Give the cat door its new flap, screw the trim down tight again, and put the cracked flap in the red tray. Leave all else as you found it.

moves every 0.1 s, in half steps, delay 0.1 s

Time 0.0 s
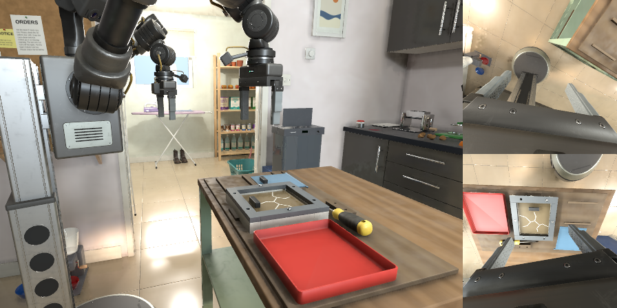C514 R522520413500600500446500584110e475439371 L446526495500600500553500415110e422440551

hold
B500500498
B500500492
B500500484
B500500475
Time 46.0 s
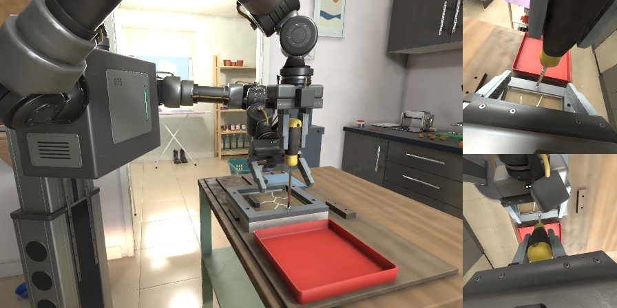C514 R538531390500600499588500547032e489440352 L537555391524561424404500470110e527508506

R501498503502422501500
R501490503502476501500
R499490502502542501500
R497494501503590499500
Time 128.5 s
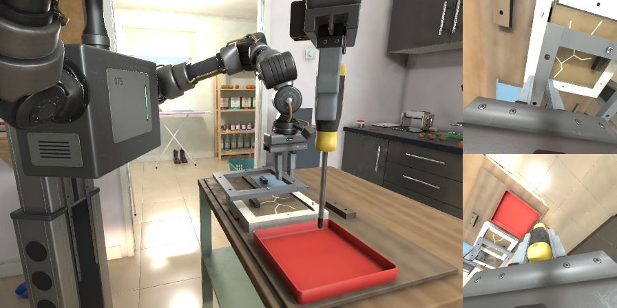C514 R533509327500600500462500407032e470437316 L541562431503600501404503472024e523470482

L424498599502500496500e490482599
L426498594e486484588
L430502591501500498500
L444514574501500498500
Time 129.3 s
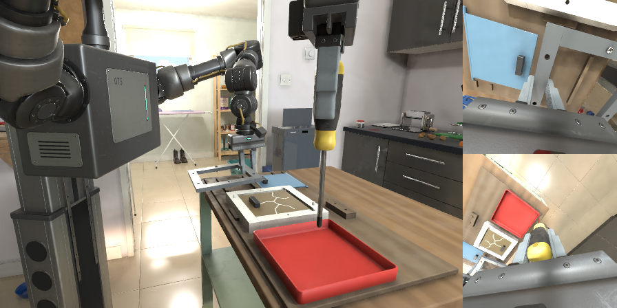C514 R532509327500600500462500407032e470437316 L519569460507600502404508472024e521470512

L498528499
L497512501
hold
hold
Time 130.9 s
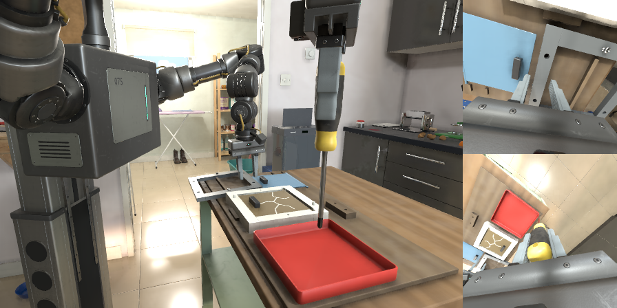C514 R533509327500600500462500407032e470437316 L519571460507600503404508472039e522474511

L499436469490500498500e480450504
L496452441483500499484
L496472412473502497500
L497488391465502495500
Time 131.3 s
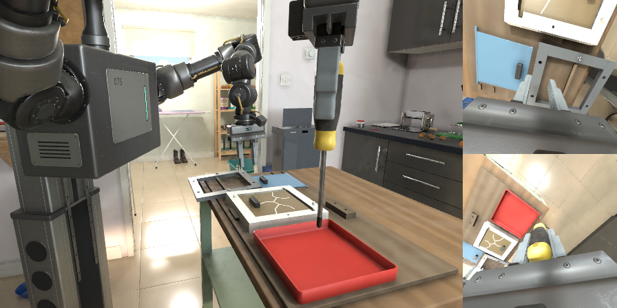C514 R532509327500600500462500407032e470437316 L519559451509599494404507471027e519465512

L496496379462502496500e517528473
L495494377460500495500e518530471
L495492381461502493500
L494494392465502495500
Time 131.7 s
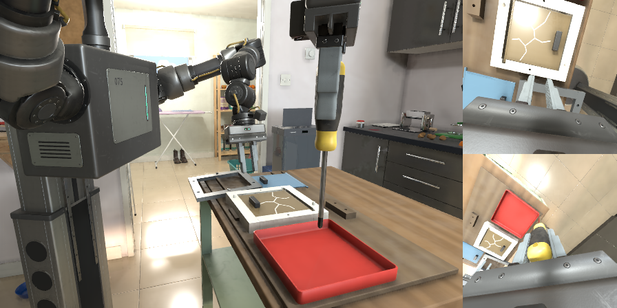C514 R533509327500600500462500407032e470437316 L518557427512594468404503471023e522470506

L496496421473500497500
L498498451481500498500
L499498478
L500500491
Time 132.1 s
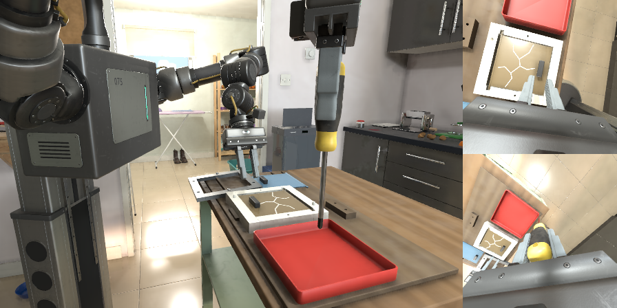C514 R533509327500600500462500407032e470437316 L517557413514587453404500472023e525477501

L499500497498500499500
hold
hold
hold
L504516491
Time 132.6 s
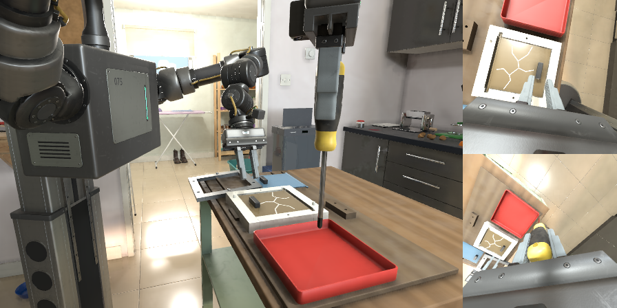C514 R532509327500600500462500407032e470437316 L517557412514587452404500472023e525478501

L506532481
L507542475
L507542475e508530473
L505540478e506528477
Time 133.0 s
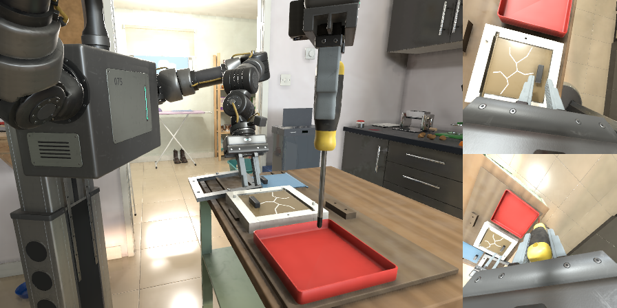C514 R532509327500600500462500407032e470437316 L518562409514587452404500472023e526482498

L504532482
L501522487
L501512492
hold
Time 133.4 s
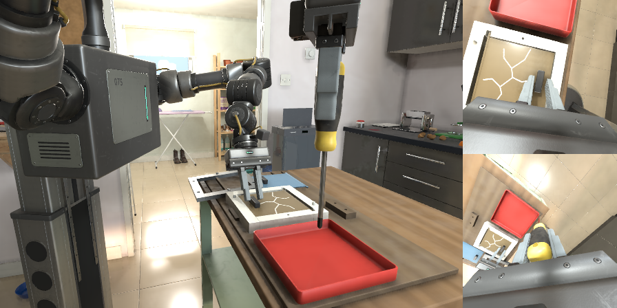C514 R532509327500600500462500407032e470437316 L519569405514587452404500472023e527487494

L500502500
hold
L500500500500500500477
hold
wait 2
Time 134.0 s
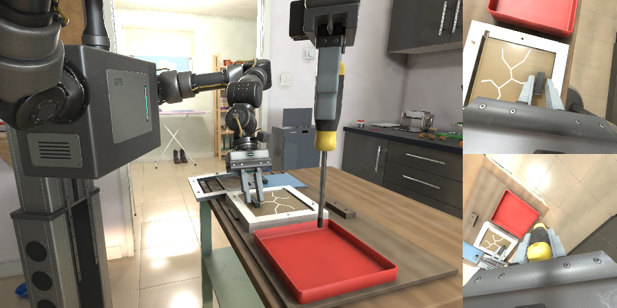C514 R532509327500600500462500407032e470437316 L520569404514587452404500472023e527488493

hold
hold
hold
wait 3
L499490502
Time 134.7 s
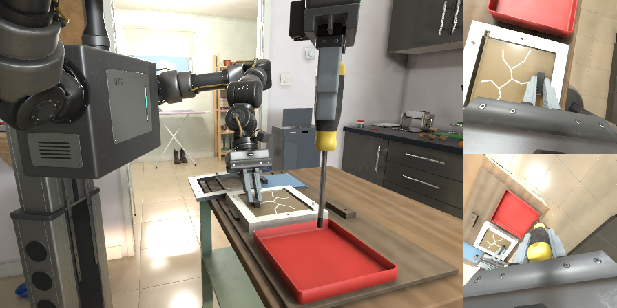C514 R533509327500600500462500407032e470437316 L520569405514587452404500472013e527488493

L499480502
L498464499
L500458496
L505466480
